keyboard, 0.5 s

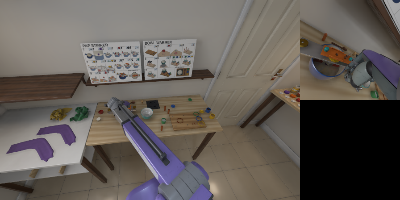R -215 742 654, 7 100 0, 26 -2 96, 10, tips 14 34 122, 23 58 122, 6 59 122, -8 29 64, -17 31 57. Base. Camera 892, 0 69 73, 100 0 0

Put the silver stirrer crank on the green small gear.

> a4 r23 w32 e20 l1 x10
